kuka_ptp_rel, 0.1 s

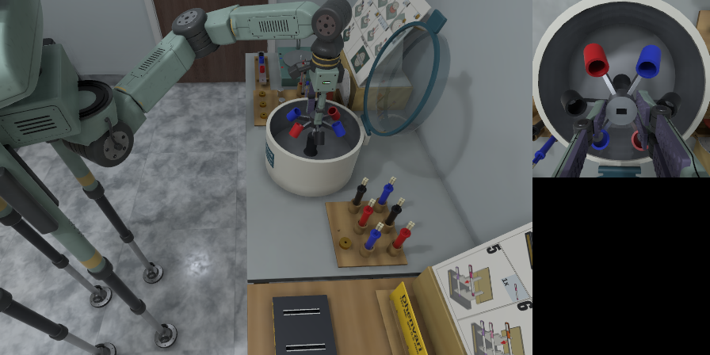R joints -39 105 76 86 75 104 148, 762 -57 201, 1 0 -100, 32 95 0, 37. Torso joints 606. Base. Camera 373 -624 732, 25 59 -77, 92 -38 1

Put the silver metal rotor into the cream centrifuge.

PTP_REL {A1 0.00, A2 -0.18, A3 0.16, A4 0.13, A5 0.16, A6 -0.18, A7 -0.05}
GRIP(21.9)
